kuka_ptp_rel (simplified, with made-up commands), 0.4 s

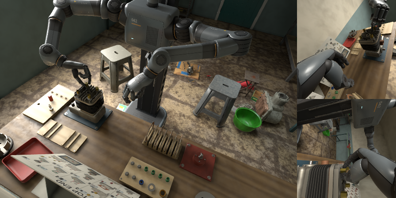R joints 62 79 -84 95 -17 65 23, 503 -143 197, 33 63 -70, -75 63 21, 4, tips 17 32 124, 25 61 125, 6 44 75, -13 40 67. L joints 75 90 -76 138 72 -47 40, 505 144 243, 0 0 -100, -83 56 0, 47, tips 17 -15 124, 26 -78 125, 6 -78 125, -13 -40 66. Torso joints 686. Base. Camera 1014 399 832, -65 -24 -72, -43 90 9

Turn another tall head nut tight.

R: PTP_REL {A1 -1.76, A2 2.98, A3 0.85, A4 4.51, A5 1.18, A6 -5.86, A7 1.10}
R: GRIP(0.1)
R: SET_thumb({thumb_x 3.9, thumb_y 26.3, thumb_z -10.6})
R: SET_index({index_x -1.5, index_y -24.8, index_z -12.3})
R: SET_middle({middle_x 0.0, middle_y -0.1, middle_z -2.5})
R: SET_ring({ring_x 0.0, ring_y 0.1, ring_z -2.8})
L: PTP_REL {A1 0.01, A2 0.12, A3 0.03, A4 0.16, A5 -0.05, A6 -0.01, A7 0.08}
L: GRIP(47.4)
